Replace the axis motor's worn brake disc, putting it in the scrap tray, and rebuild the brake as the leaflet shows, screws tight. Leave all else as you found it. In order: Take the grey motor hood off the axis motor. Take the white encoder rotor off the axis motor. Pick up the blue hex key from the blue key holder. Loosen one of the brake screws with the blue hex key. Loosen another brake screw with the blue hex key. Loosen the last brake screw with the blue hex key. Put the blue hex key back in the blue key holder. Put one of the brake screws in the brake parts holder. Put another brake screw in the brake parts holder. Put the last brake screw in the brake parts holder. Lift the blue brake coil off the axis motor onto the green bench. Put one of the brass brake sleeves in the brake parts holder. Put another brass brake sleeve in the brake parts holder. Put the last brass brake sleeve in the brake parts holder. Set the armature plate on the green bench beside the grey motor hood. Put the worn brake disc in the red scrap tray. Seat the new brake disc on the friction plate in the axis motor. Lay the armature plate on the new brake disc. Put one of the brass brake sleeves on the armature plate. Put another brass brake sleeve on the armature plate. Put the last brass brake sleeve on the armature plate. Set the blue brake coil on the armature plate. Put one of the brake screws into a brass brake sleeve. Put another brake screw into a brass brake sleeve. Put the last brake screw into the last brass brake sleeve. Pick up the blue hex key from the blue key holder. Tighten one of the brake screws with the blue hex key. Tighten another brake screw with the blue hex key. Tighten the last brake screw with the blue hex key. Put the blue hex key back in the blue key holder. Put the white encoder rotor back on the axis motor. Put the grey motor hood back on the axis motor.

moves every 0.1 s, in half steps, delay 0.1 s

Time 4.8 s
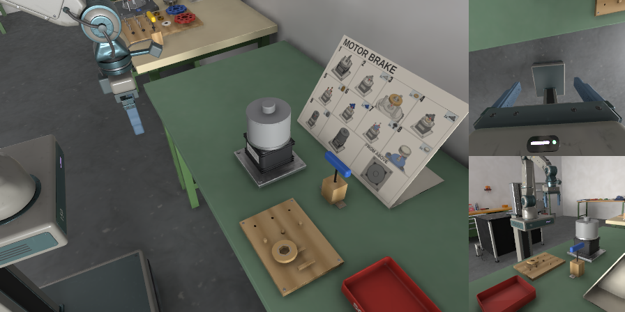C545 R429625404500600500538500408110e359522377

hold
B504500499
B514500497
B527500495
B539500492
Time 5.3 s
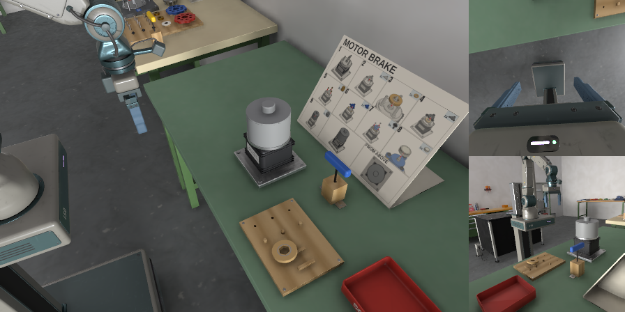C545 R432624405501600500538500407110e362522377

B549500490
B557499488
B562499487
B563499487
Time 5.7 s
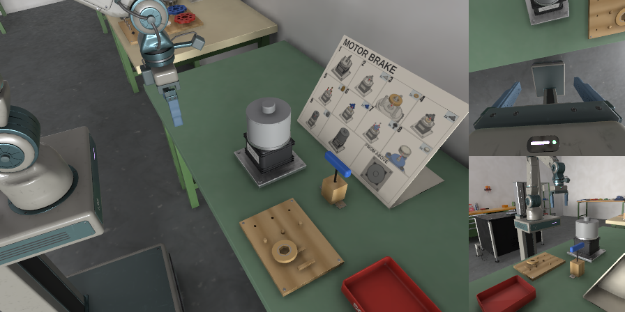C545 R455625410500600500535500406110e381522384

B561499489
B555499490
B547500492
B537500494
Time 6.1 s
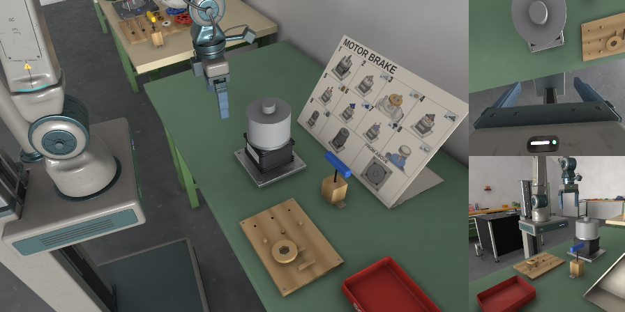C545 R480625415500600500532500405110e406522392

B525500495
B512500497
hold
hold
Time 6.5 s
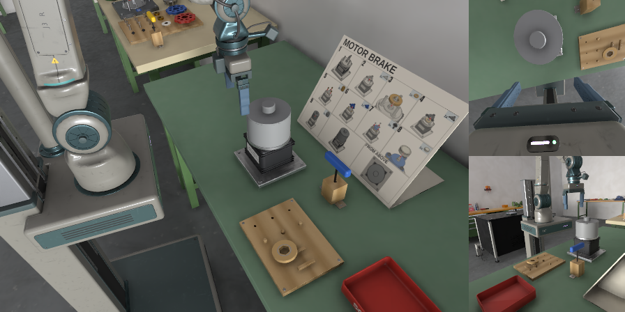C545 R489625417500600500531500405110e417522395

hold
hold
hold
hold
R517502507500494500460
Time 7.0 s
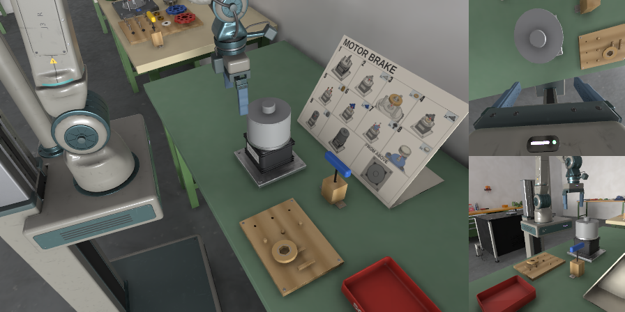C545 R489625417500600500531500405110e417522395

R536504516500488500460
R557508527500486500460
R570508535500486500478
R570514533500486500500
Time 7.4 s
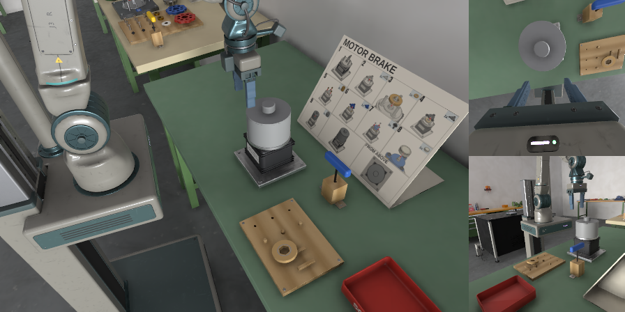C545 R496625420500600500537500407070e424523397

R559522527500486500500
R538526518
R517526509
R504516503
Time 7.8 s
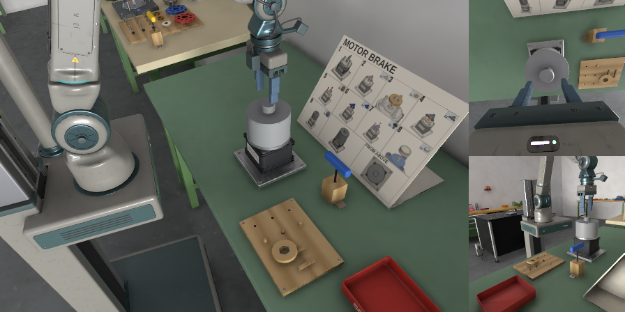C545 R508630426500600500545500411058e437527402

R500506500
hold
hold
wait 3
R500520498
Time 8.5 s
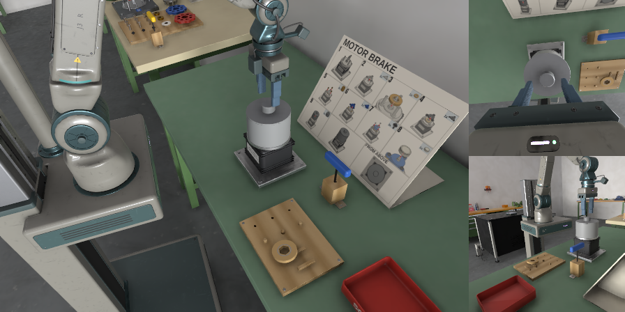C545 R509632427500600500545500411058e439528403

R498540498
R500542500
R500528500
R498514500
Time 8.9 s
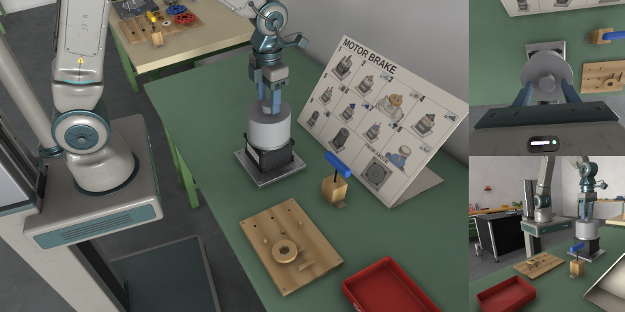C545 R509638426500600500545500411058e442529404

hold
hold
R500500500500500500460
R500500500500500500460
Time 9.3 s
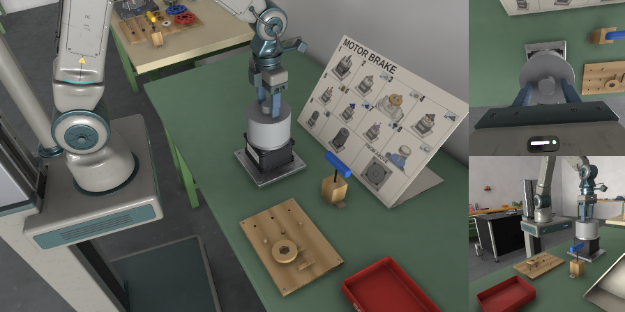C545 R509640426500600500545500411058e442529404

R500500500500500500460
R500500500500500500490
R500498500500500500490
R500486500500500500490
R500472500
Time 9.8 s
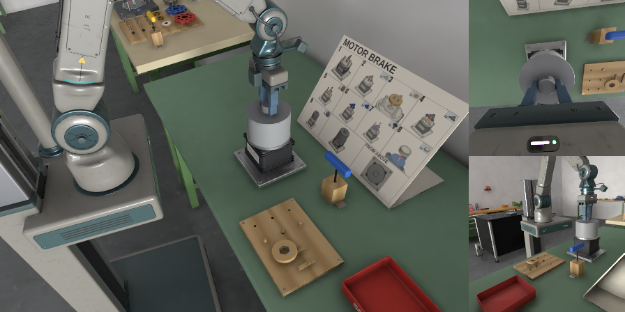C545 R509640426500600500545500411035e442529404

R500450500
R500438500
R502428500
R500424502
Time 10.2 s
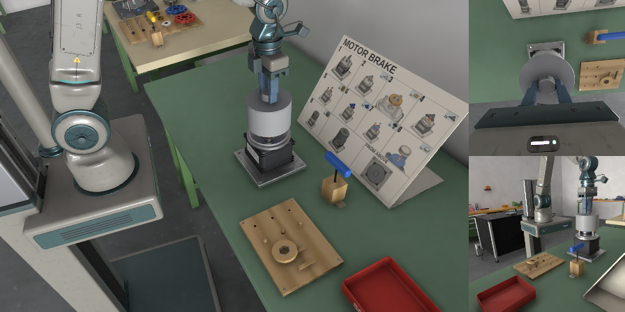C545 R509629426500600500545500411035e438527402

R491432519
R478446541
R463474569
R455502586
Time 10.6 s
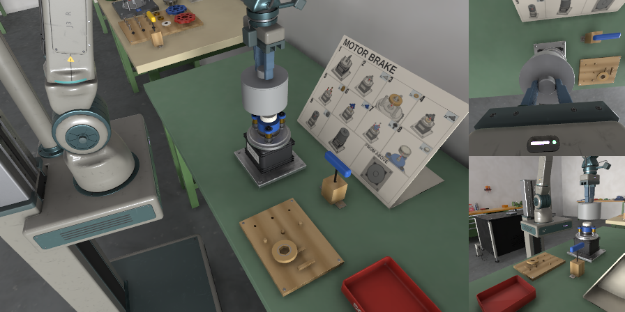C545 R505616432500600500545499411035e431525401

R452526592
R455542586
R461562573
R467580560
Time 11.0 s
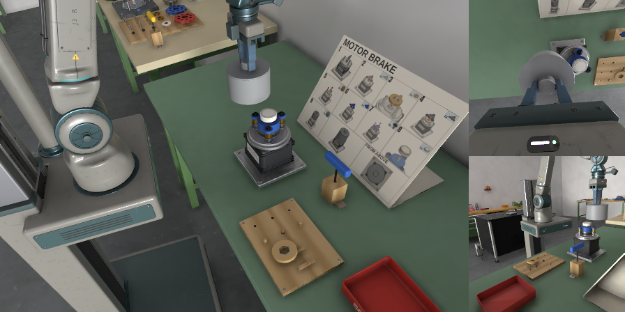C545 R495623451500600499545499411035e431526406

R472590548
R476594541
R481598530
R489600517
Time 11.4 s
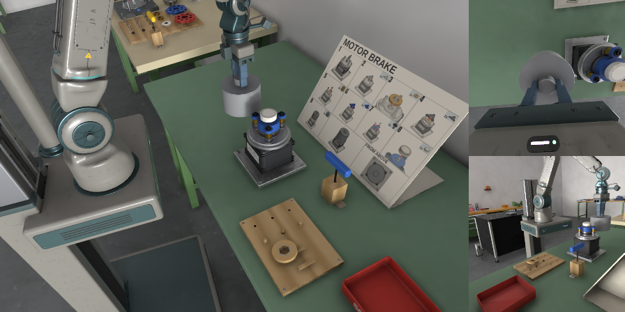C545 R490643462500600499545499411035e438530414

R492590511
R493576509
R495560507
R497546504
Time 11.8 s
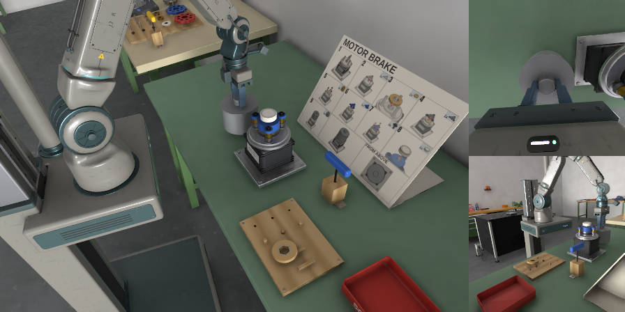C545 R488662465500600500545500411035e447537423

R498530502
R498518502
hold
hold
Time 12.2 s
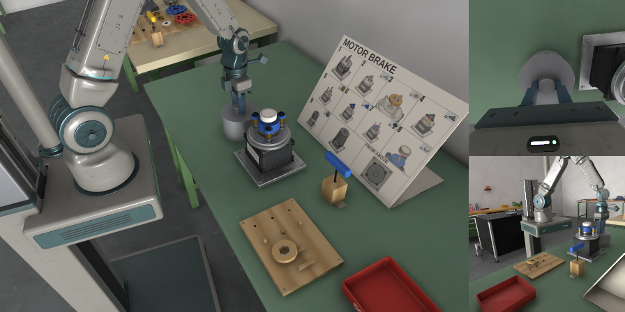C545 R488668465500600500545500411035e451540427

R500500498
hold
R500500500500500500514
hold
hold
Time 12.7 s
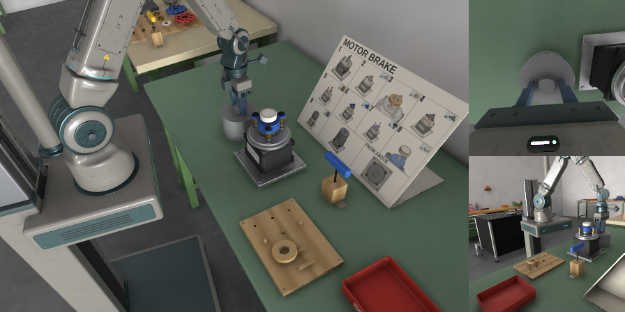C545 R488668465500600500545500411049e451540427

hold
R500496498
R500480498
R503460496
R511442481
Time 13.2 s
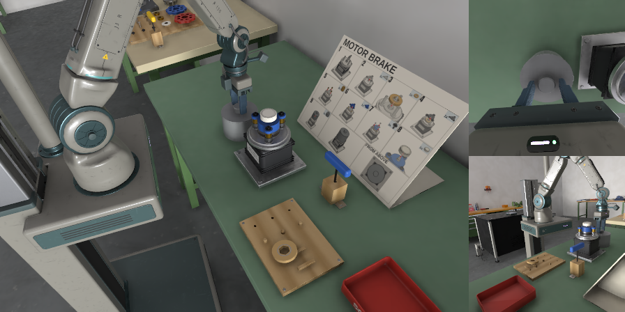C545 R488665465500600500545500411049e450540426

R520434463500500500511
R528432448
R534432438
R536434435
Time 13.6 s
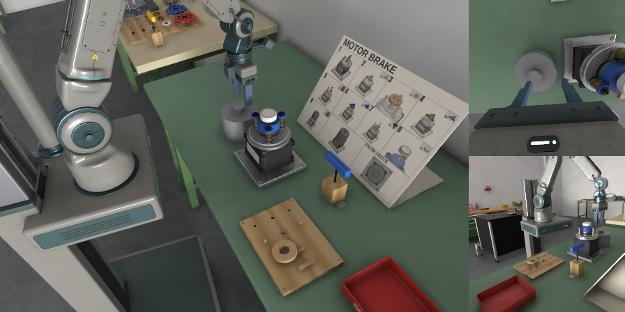C545 R493651456501600500545500411060e444533417

R536438433
R539450427
R542464421
R542480423
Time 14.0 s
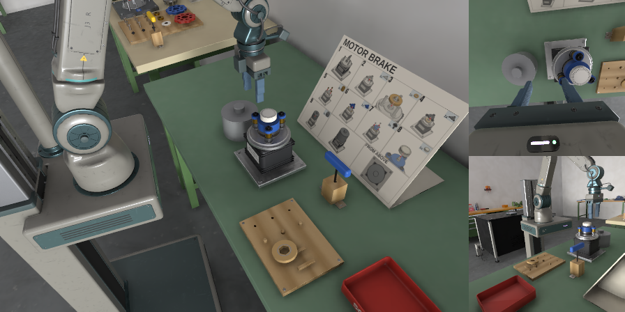C545 R501639441500600500545500411060e440529407

R539494429
R528516448
R517536466500500500500
R508538485
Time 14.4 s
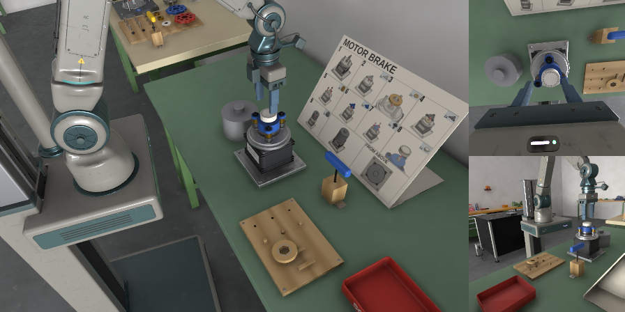C545 R508640428500600500545500411060e442529403

R503530494
R500520498
R498514500
R500508500
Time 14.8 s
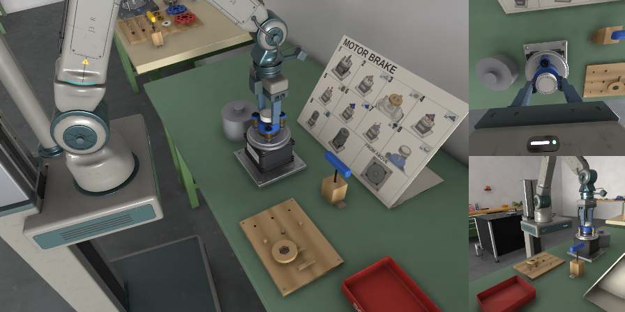C545 R509646426500600500545500411060e446531403

hold
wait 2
R500500500500500500460
R500500500500500500460
R500500500500500500460
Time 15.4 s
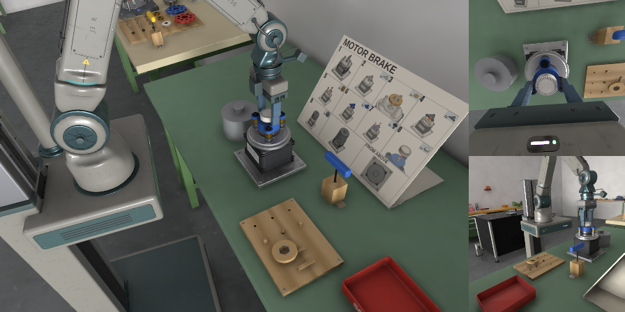C545 R509646426500600500545500411052e446531404

R500500500500500500490
R500500500500500500490
R500500500500500500490
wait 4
R500486500
R498470498
R492458485
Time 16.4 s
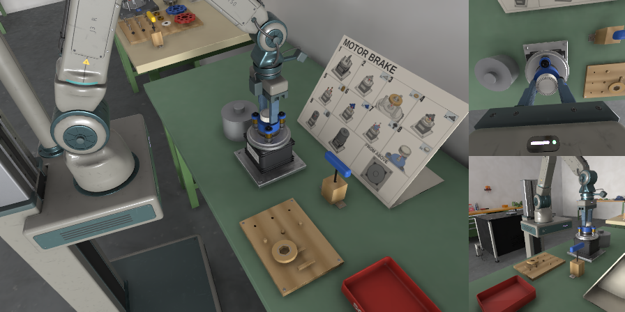C545 R509645426500600500545500411043e446531403

R485458467
R472480445
R460508427
R457528421
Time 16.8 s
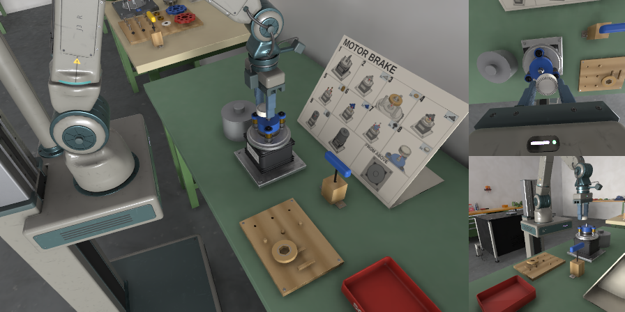C545 R505638419500600500545500411043e438527400

R459542421
R464562432
R470576445
R473584451
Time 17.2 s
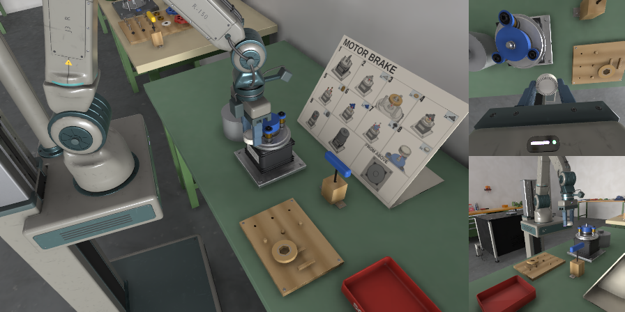C545 R497648403500600500545500411043e437526395

R475586454
R475586454500498500500
R478586458
R486580474
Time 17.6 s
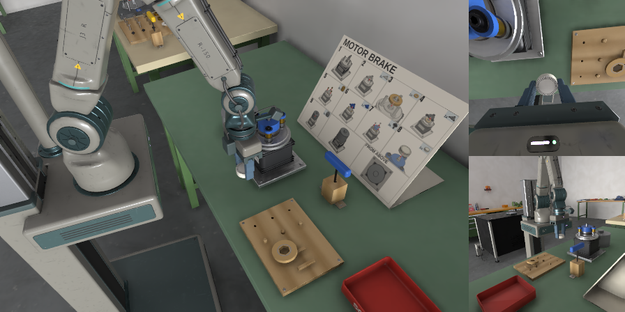C545 R491666393500600500546500411043e449532392

R493574491
R498564500
R500552502
R500536500
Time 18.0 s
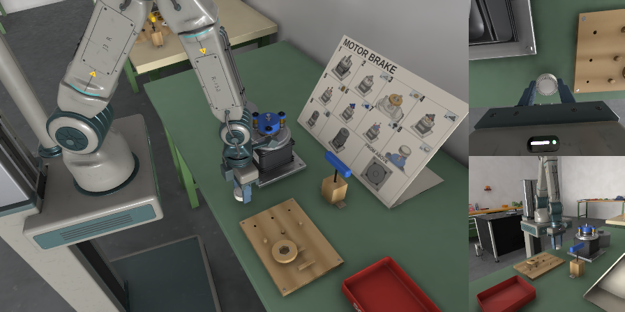C545 R490683389500600500546500411043e464541390

R498522500
R500510500
R500502500
hold
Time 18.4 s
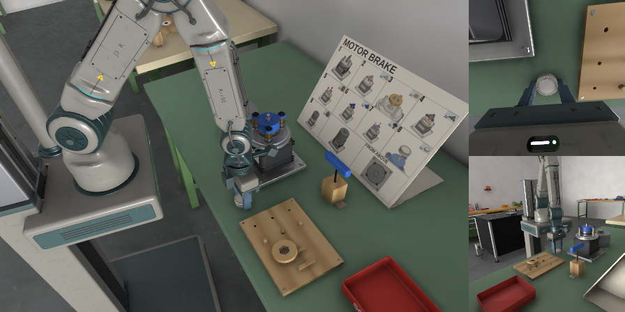C545 R489689389500600500546500411043e469545389

hold
R500500500500500500514
hold
hold
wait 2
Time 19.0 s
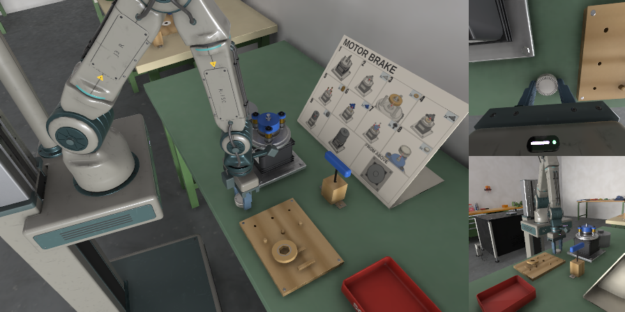C545 R489689389500600500546500411056e469545389

hold
R500494500
R500470500
R502442500
R504420501
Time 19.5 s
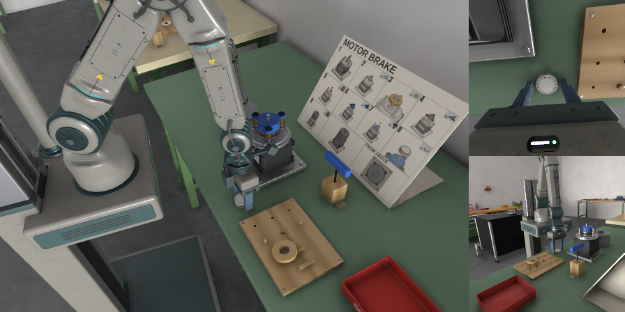C545 R490686390500600500546500411057e466543390

R510410500500500500540
R518406499500500500540
R530410501500500500540
R550428502500500502521
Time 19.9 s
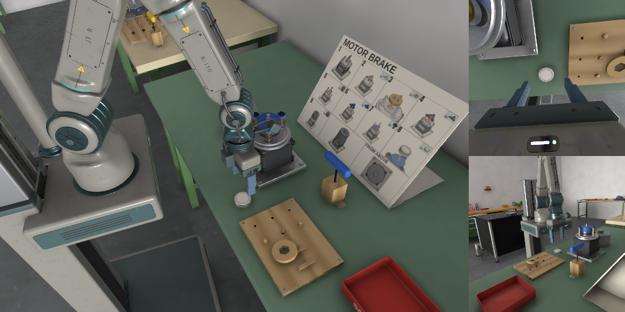C545 R492667389500600500546500411087e450532390

R570450502
R587468501
R595478500
R599482503
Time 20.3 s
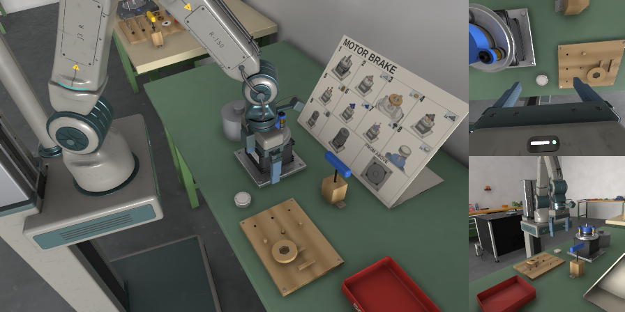C545 R506654390499600500546500411108e448531391

R599484503500502498500
R599486503
R599488501
R599492501
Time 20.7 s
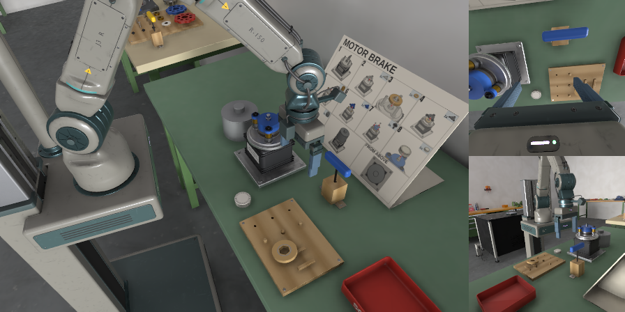C545 R527650391500600500545500411108e459538391

R593498502
R575518501
R551540500
R526552500
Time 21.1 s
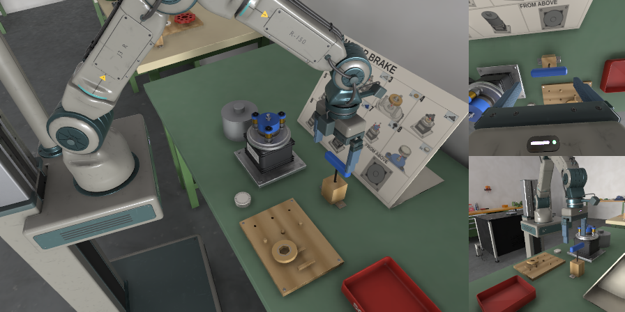C545 R546651391500600500545500411108e472548391

R508554499
R498546500
R498538500
R498526500
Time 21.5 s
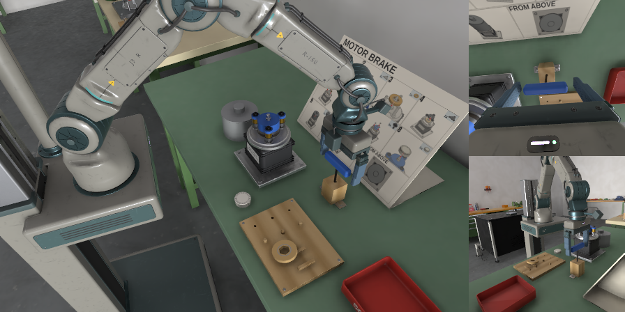C545 R550662391500600500545500411108e478554391

R500518500
R500508500
hold
hold
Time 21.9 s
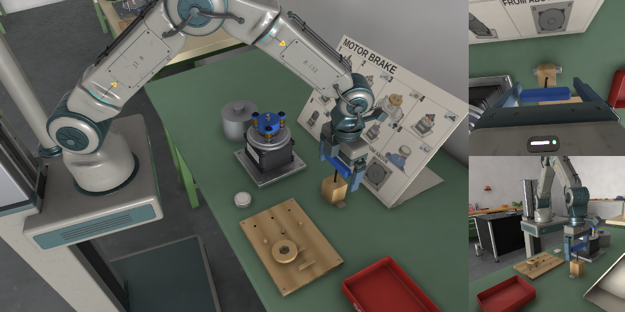C545 R550666391500600500545500411108e479556391

R500498500500500500460
R500500500500500500460
R500500500500500500460
R500500500500500500460
R500500500500500500490
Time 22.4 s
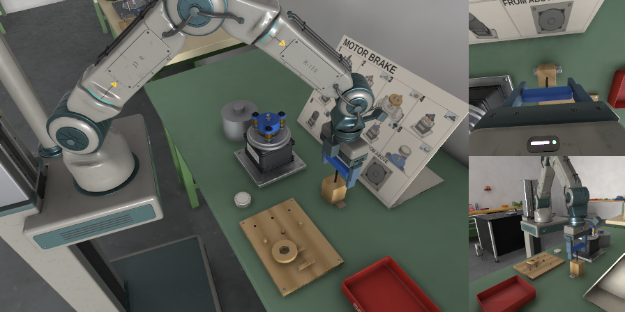C545 R550666391500600500545500411084e479556391

R500500500500500500490
R500500500500500500490
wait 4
R500484500
R500462500
R500438500
R497424504500506500500
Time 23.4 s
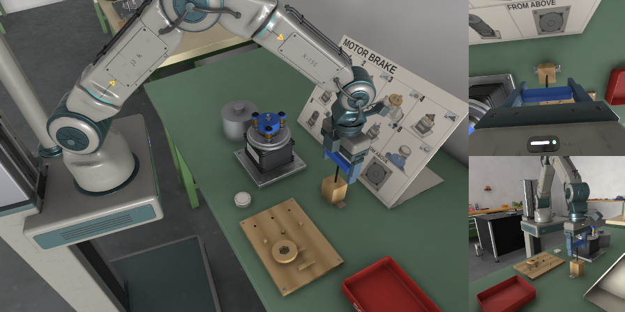C545 R550660391500600500545500411084e478554391

R487422518500532502500
R470428538500562502500
R457436556500576500500
R452440564500578500500
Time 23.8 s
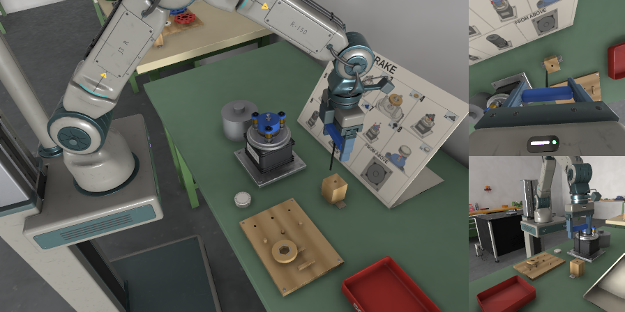C545 R545644397500600500515500401084e470546395

R450442565500578502500
R450442565500580502500
R448440565500580500500
R448440565500578500500
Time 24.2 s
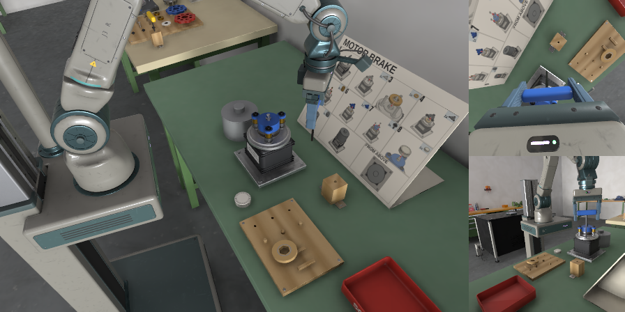C545 R534632411500600500457500410084e457537404

R450442565500578502500
R452448564500580502500
R457464556500580500500
R462484549500578500500
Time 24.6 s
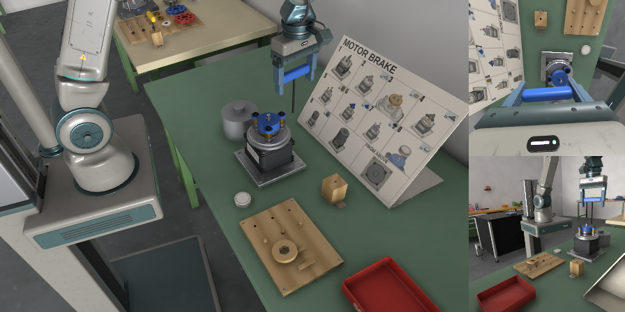C545 R523620425500600500414500449084e444531410

R473510534500578500500
R485528520500574500500
R493532507500546500500
R498524502500516500500
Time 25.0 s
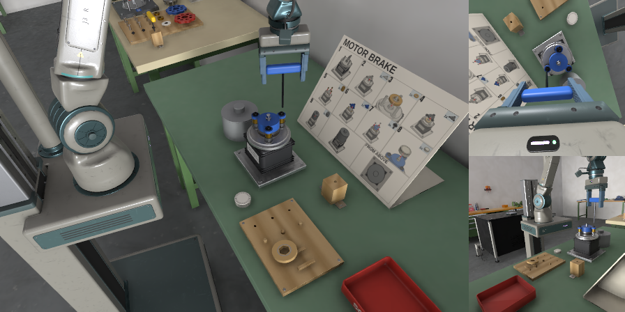C545 R518623431500600500400500502084e440530413

hold
R500502500
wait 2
R498502498
hold
